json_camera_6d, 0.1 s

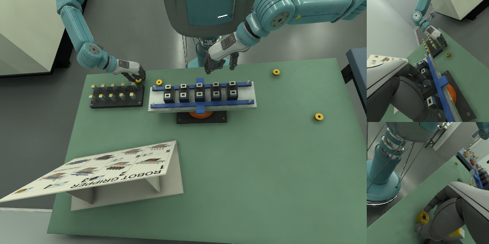R -204 -193 817, 13 36 92, 99 -14 -8, 16, tips 15 25 124, 16 69 125, 6 43 74. L 120 -175 595, 12 38 92, 98 -17 -6, 42, tips 15 -7 124, 15 -84 125, 6 -43 74. Base. Camera 678, -13 -36 -92
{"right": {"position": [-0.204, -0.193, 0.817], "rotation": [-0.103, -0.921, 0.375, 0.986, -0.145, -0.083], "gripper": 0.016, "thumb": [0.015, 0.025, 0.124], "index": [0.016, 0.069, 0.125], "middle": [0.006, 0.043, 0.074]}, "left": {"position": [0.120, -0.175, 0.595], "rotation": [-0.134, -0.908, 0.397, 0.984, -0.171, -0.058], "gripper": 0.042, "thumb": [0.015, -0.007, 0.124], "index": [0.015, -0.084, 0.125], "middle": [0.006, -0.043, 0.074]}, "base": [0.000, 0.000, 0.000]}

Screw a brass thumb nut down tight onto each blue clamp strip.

{"right": {"position": [-0.204, -0.193, 0.819], "rotation": [-0.103, -0.919, 0.380, 0.986, -0.144, -0.080], "gripper": 0.012, "thumb": [0.015, 0.027, 0.124], "index": [0.016, 0.065, 0.125], "middle": [0.006, 0.044, 0.075]}, "left": {"position": [0.181, -0.157, 0.585], "rotation": [-0.322, -0.861, 0.394, 0.938, -0.348, 0.007], "gripper": 0.025, "thumb": [0.015, -0.020, 0.124], "index": [0.015, -0.075, 0.125], "middle": [0.006, -0.043, 0.074]}, "base": [0.000, 0.000, 0.000]}
